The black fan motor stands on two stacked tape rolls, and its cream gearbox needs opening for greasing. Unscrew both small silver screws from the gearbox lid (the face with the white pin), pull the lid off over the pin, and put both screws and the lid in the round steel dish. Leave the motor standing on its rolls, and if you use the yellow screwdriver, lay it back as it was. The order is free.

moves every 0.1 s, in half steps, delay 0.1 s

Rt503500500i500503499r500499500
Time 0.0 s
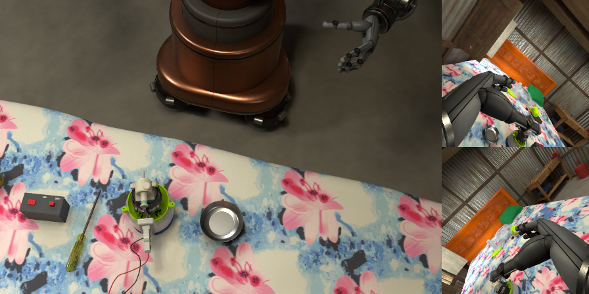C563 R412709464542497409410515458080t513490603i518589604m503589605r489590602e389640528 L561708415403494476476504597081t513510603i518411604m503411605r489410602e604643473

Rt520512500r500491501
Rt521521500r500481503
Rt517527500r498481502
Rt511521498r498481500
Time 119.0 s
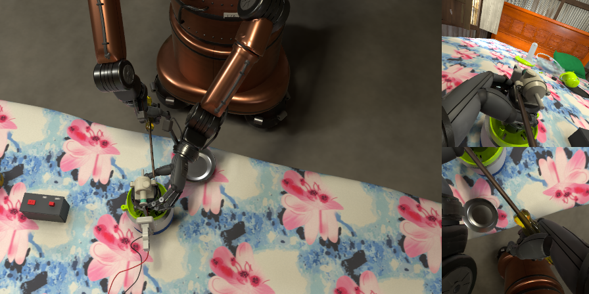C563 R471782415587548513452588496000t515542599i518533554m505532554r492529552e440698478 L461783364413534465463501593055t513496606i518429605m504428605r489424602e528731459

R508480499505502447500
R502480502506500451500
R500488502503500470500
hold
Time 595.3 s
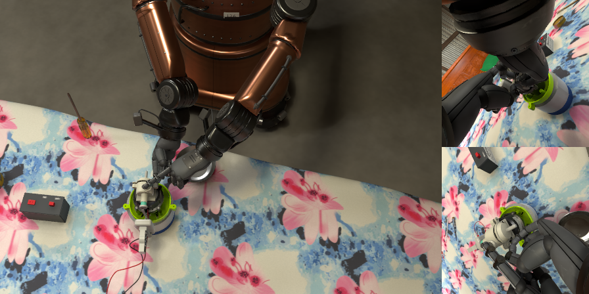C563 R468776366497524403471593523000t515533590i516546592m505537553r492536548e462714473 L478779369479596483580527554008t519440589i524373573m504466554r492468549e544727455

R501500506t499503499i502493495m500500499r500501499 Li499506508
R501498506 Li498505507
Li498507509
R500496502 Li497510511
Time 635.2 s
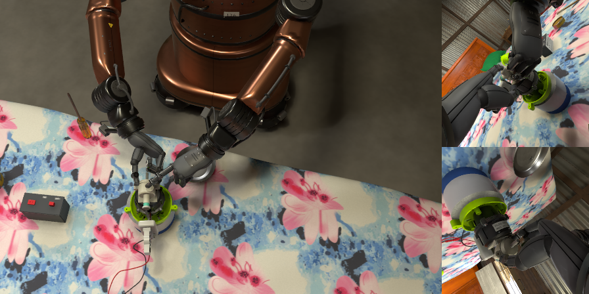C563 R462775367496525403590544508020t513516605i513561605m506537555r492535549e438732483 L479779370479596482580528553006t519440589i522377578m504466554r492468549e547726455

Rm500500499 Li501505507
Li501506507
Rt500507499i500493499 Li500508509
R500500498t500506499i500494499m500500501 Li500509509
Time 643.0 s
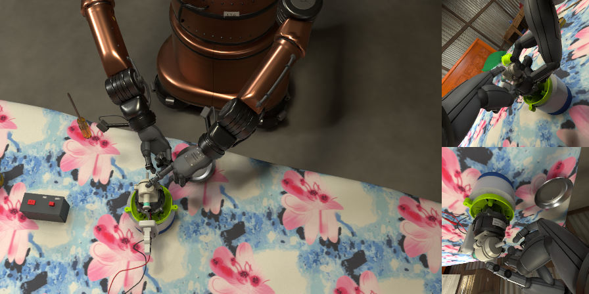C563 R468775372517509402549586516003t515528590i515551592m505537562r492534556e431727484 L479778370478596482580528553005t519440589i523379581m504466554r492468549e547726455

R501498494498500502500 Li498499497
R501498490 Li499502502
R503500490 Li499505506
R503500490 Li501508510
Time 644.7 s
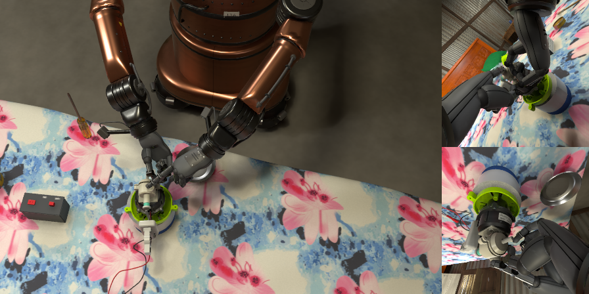C563 R469775367517508402548586516004t515528590i515551592m505537562r492534556e438729481 L479779370478596482580528553006t519440589i522377578m504466554r492468549e547726455

Li502497495
R500500500 L498500500i500502503
Li499504506
L500500500i499504506
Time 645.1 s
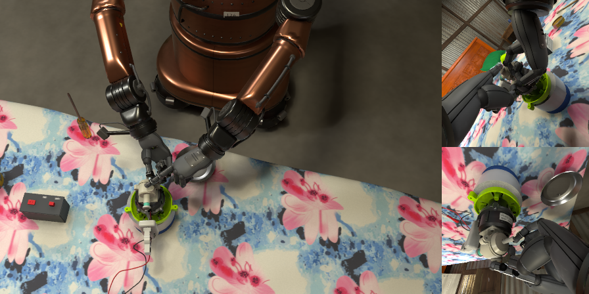C563 R469775367517508402548586516004t515528590i515551592m505537562r492534556e439729481 L479779370479596483580527554007t519440589i523375575m504466554r492468549e547726455

L500502500i499503504
hold
hold
R502496500 Li499504504
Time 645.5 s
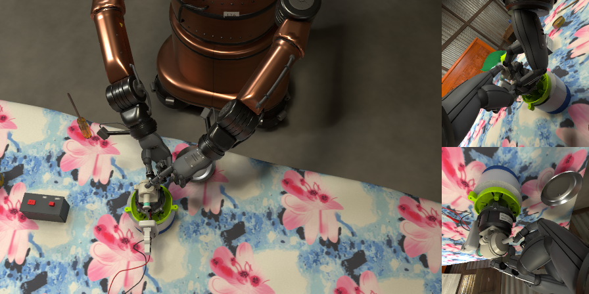C563 R469775367517508402548586516004t515528590i515551592m505537562r492534556e439729481 L479779370479596482580528553007t519440589i523376577m504466554r492468549e546726455

R504494500 Li499506506
L500504502i499508509
Li499512512
Li499509510
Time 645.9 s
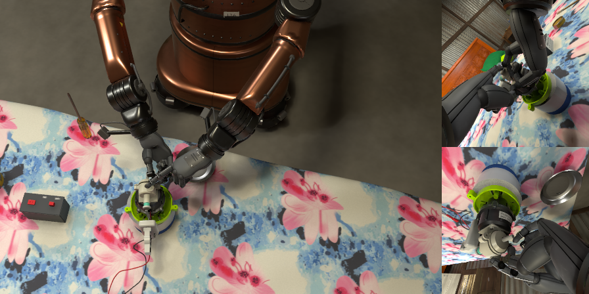C563 R469775367517508402548586516004t515528590i515551592m505537562r492534556e439729481 L479779370478596482580528553006t519440589i522377578m504466554r492468549e547726455

Li500508510
Li500506508
L504506502i501507508
Li500511511
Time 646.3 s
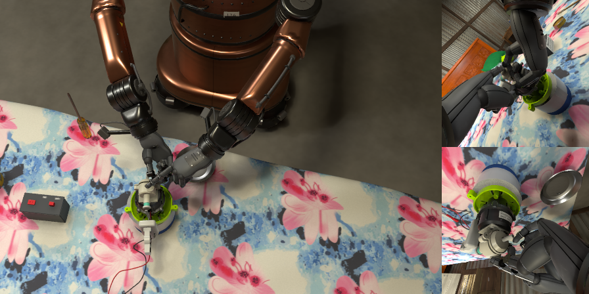C563 R469775367517508402548586516004t515528590i515551592m505537562r492534556e439729481 L479779370478596482580529553006t519440589i523377579m504466554r492468549e547726455

Li500509509
L502506502i500509509
R502500498 L502506502i500510510
R502500496 Li500511511
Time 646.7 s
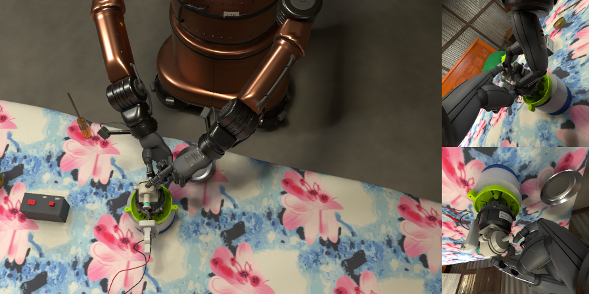C563 R469775367517508402548586515004t515528590i515551592m505537562r492534556e439729481 L479778370478596482580529553005t519440589i523379580m504466554r492468549e547726455

Li499512511
L502506502i499512511
Li499512511
L504506502
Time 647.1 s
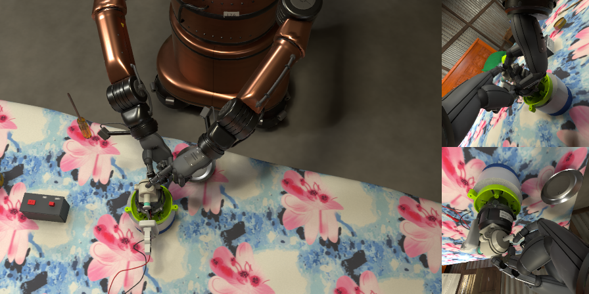C563 R469775366517508402548586516004t515528590i515551592m505537562r492534556e440729481 L479778370477596482580529553005t519440589i522380582m504466554r492468549e547726455

hold
Li501510509
L504506500i501509508
Li502508508
L504506502i501506507
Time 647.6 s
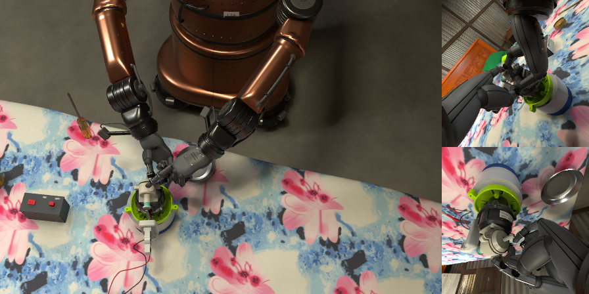C563 R469775366517508402548586515004t515528590i515551592m505537562r492534556e440729481 L479778370478596482580529553004t519440589i523381582m504466554r492468549e547726454

Li500505506
R500500500 L502504502i499505505
Li498504504
Rt500506500i501495500 Li498501500
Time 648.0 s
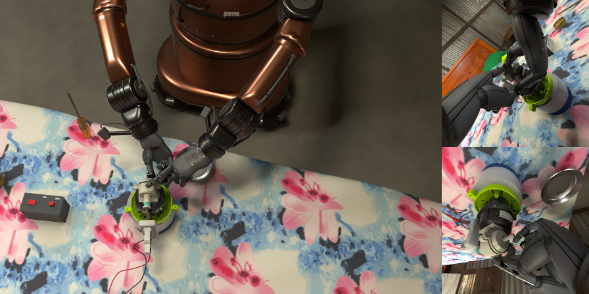C563 R469775366517508402548586515004t515528590i515551592m505537562r492534556e440729481 L479778370478596482580528553005t519440589i523380582m504466554r492468549e547726454

Li498500499
Ri500495500 Li499501500
Rt500503500i500495499 Li500502502
Rt500498500i500499499 Li501504504
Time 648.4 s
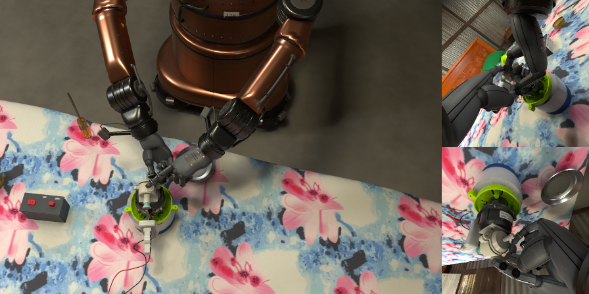C563 R469775366517508402548586516000t515533590i516547592m505537562r492534556e440729481 L479778370479596482580528553006t519440589i522378579m504466554r492468549e547726454

Rt501501499i501497498m500500499r500500499 L500502500i501505506
Rt501502498i501496498m500500497r500500497 Li502505507
Ri501495498
Rt500504498m500500497
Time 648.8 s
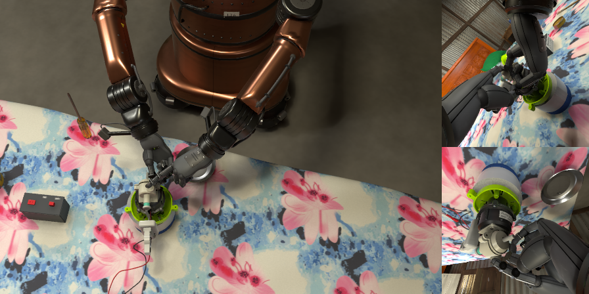C563 R469775366517508402548586516000t515532590i516546592m505537561r492534554e440729481 L479778370478596482580528553006t519440589i523378580m504466554r492468549e547726454

Ri501494497m500500497r500500498 L500504502i500507508
Rt500505498r500500498 Li500506506
Rm500500497r500500498 Li500502502
Rr500500498 L500504502i500498496
Rm500500497r500500498 Li500495493
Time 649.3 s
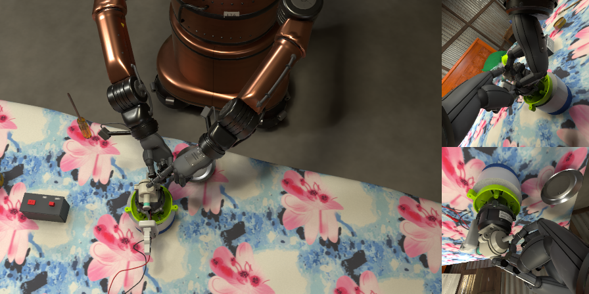C563 R469775366517508402548586516000t515533590i516546592m506537557r492534551e440729481 L479778370478596482580529553005t519440589i523380582m504466554r492468549e548726454

Rr500500498 Li500495493
Li501495493
Rm500501498r500501498 Li501496493
R500500500500500502500 L500500500i501500500
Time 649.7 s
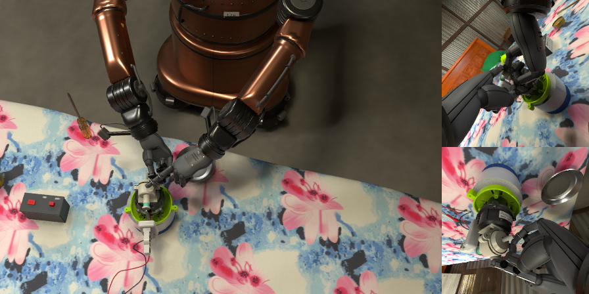C563 R469775366517508402548586515000t515533590i516546592m506537554r492534549e440729481 L479779370479596483580528553007t519440589i523375576m504466554r492468549e547726454

R500498500501500512500 Li500505507
R502498500500500520500 L500500500i499506508
R502498500498500524500r500501499 L500502500i499505506
R502498500498500524500 Li499506507
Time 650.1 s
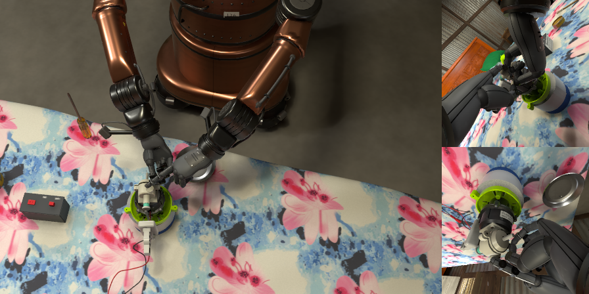C563 R469775366517509402541590515000t515533590i516546592m506538553r492535548e440726480 L479779370479596483580527553007t519440589i523376577m504466554r492468549e547726455

R502498500500500524500 Li498509510
R502498500500500526500 Li498511512
R504498500500500526500
R502498500500500522500t500503498 Li499511511
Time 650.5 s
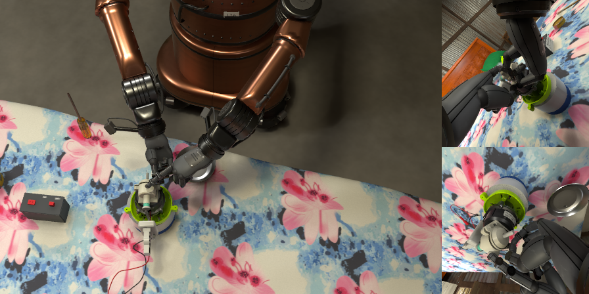C563 R469775366514512402522596515000t515533590i516546592m506538553r492536547e442721478 L479778370478596482580528553006t519440589i522378579m504466554r492468549e547726455

R502498500499500514500t500501499i500496498m500500501r500500501 Li500511511
Ri500497498m500500502r500500502 Li501511511
Rm500499503r500499503 L502506502i501511511
hold
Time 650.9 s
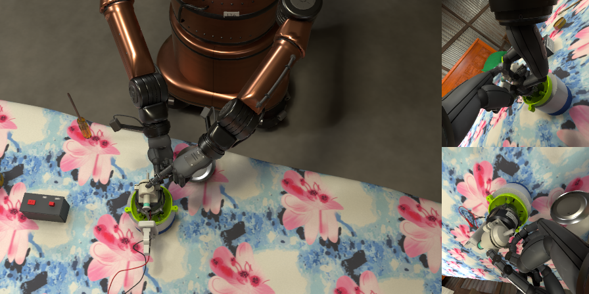C563 R469775366513513402511598514000t515533590i516546592m506538553r492536547e444718477 L479778370477596482580529553005t519440589i522379581m504466554r492468549e547726455

Rm500500502
Rr500500501 L504506502i501508507
R500498500501500506500m500500501 Li501505505
R502498500499500516500 L502506502i501503503
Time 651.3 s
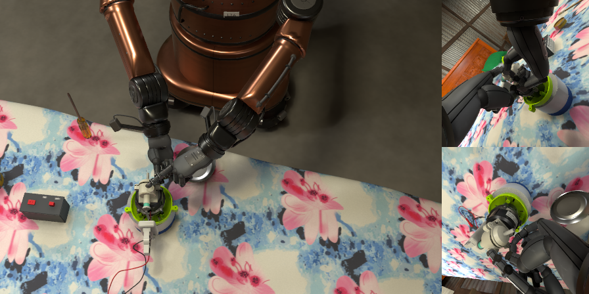C563 R469775366513513402511598514000t515533590i515547592m506537556r492535550e444718477 L479778370477596482579529553004t519440589i523380582m504466554r492468549e548726454

R502498500498500522500i501496498 Li500504503
R502498500500500524500t500500501 L502504502i500503502
R500498500500500526500 Li499503503
R500498500498500526500
